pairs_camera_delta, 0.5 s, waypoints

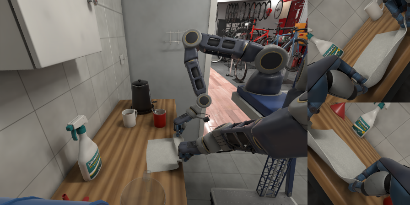R 129 168 784, -12 95 29, -98 -7 -18, 0, tips 12 36 105, 14 43 106, 5 38 53, -8 36 47. L 125 233 633, -11 82 56, 95 26 -20, 0, tips 7 -31 103, 16 -35 103, 5 -38 53, -8 -36 47. Camera 531, -5 -91 -42

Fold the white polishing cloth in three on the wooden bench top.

R: position x=-23 y=+7 z=+6 rotation rx=-1.3 ry=+7.7 rz=-16.6 thumb thumb_x=+2 thumb_y=+17 thumb_z=-6 index index_x=+3 index_y=-17 index_z=-8 middle middle_x=+0 middle_y=+0 middle_z=+0 ring ring_x=+0 ring_y=-1 ring_z=+1 | L: position x=-26 y=+8 z=+5 rotation rx=-1.7 ry=+7.8 rz=-16.9 thumb thumb_x=+7 thumb_y=-12 thumb_z=-4 index index_x=+1 index_y=+10 index_z=-6 middle middle_x=+0 middle_y=+0 middle_z=+0 ring ring_x=+0 ring_y=+0 ring_z=+0
